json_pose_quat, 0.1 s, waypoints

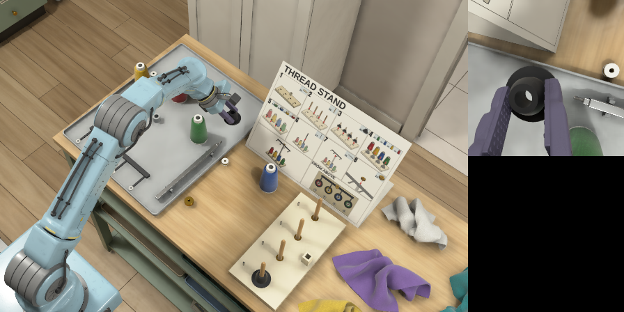R 740 1 114, 27 -56 -79, -90 -43 0, 30. Base. Camera -21 -639 1464, 42 34 -84, 66 -75 2
{"arm": {"position": [0.740, 0.001, 0.114], "rotation": [0.174, 0.797, -0.507, 0.277], "gripper": 0.030}, "base": [0.000, 0.000, 0.000]}

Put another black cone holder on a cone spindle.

{"arm": {"position": [0.712, -0.043, 0.123], "rotation": [0.176, 0.796, -0.510, 0.276], "gripper": 0.000}}
